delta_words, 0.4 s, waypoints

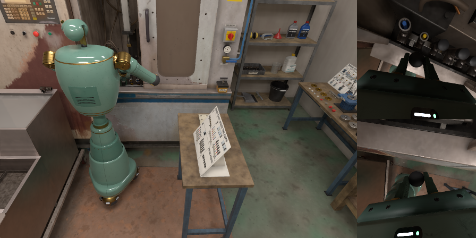R -460 944 1735, -14 94 31, 91 0 42, 37. L -638 907 1893, -9 94 33, 97 0 26, 37. Base. Camera 1991, 2 61 80, 100 -3 0

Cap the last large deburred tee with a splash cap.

R right 0 close 10 L left 1 down 4 away 54 tipaway 0 close 10
